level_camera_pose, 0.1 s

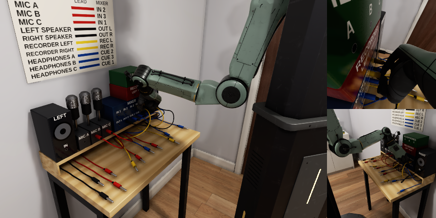R -94 415 961, -37 90 21, 66 10 74, 0, tips 18 47 127, 24 67 131, 8 54 75, -14 52 67. Base. Camera 539, 1 39 92, 100 -2 0
R477604490463590521566510574000t500500500i500500500m500500500r500500500 B500500500

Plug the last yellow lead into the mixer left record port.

R475604491462590521566510575000t505504499i501494496m500499504r500499503
